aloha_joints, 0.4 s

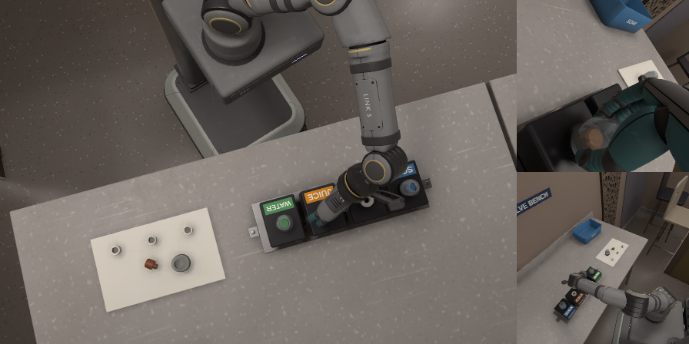R joints -48 45 -58 92 1 57 87, 521 -48 91, 1 0 -100, 8 -100 0, 29, tips 14 17 104, 19 59 105, 3 59 105. Torso joints 538. Base. Camera 484 -203 1094, -11 8 -99, 54 84 0
[-0.845, 0.791, -1.010, 1.604, 0.009, 0.996, 1.513, 0.36, 0.014, 0.017, 0.104, 0.019, 0.059, 0.105, 0.003, 0.059, 0.105, 0.538, 0.000, 0.000, 0.000]

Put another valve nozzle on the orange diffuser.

[-0.708, 0.963, -1.002, 1.322, 0.144, 1.375, 1.792, 0.20, 0.014, 0.017, 0.104, 0.019, 0.060, 0.105, 0.003, 0.060, 0.106, 0.538, 0.000, 0.000, 0.000]
